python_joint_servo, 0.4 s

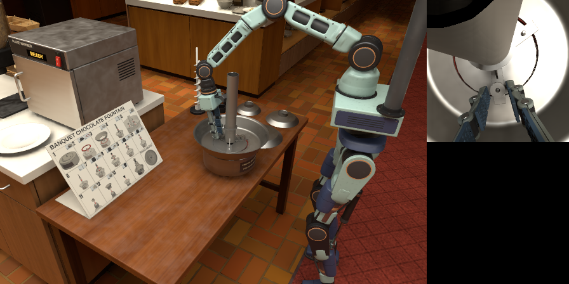R joints 7 65 22 78 -21 54 -152, 546 85 139, -23 4 -97, 13 99 1, 31. Torso joints 450. Base. Camera 151 1313 923, 27 -80 -54, -95 -33 1
arm.servo_j([0.115, 1.139, 0.392, 1.357, -0.366, 0.947, -2.656])
arm.gripper.move(0.031)
torso.move(0.450)
base.move(0.000, 0.000, 0.000)

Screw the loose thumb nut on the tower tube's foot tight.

arm.servo_j([0.096, 1.151, 0.413, 1.343, -0.444, 0.977, -2.801])
